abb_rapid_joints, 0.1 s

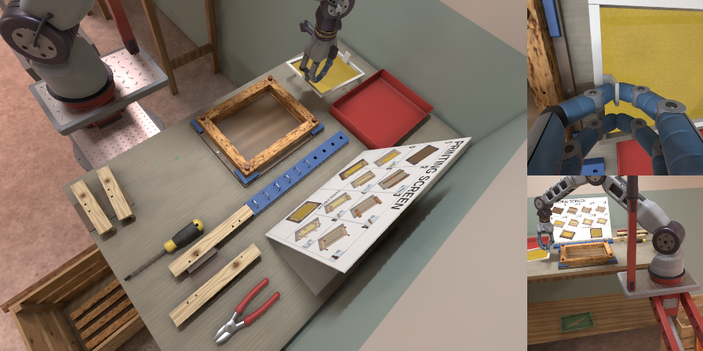R joints -54 46 75 4 54 -37, 688 572 912, 0 10 -100, 2 100 10, 0, tips 19 -6 145, 18 7 146, -18 6 145, -18 -3 145. Torso joints 380. Base. Camera 1036 -15 1505, -27 35 -90, 65 75 10
MoveAbsJ [-54.2,46.2,75.3,4.1,54.1,-36.9], vmax, fine, tool0;
g_MoveTo 0.0;
Set_thumb [18.6,-6.1,144.7];
Set_index [18.4,6.6,146.3];
Set_middle [-18.4,5.8,145.2];
Set_ring [-18.4,-3.2,145.3];
Set_torso [380.0];
Set_base [0.0,0.0,0.0];

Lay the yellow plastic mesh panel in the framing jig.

MoveAbsJ [-53.7,44.7,76.5,5.8,52.8,-38.4], vmax, fine, tool0;
g_MoveTo 0.2;
Set_thumb [18.5,24.5,123.5];
Set_index [18.4,-37.1,109.8];
Set_middle [-18.4,-36.0,111.4];
Set_ring [-18.4,38.5,109.3];
Set_base [-0.1,0.0,0.0];
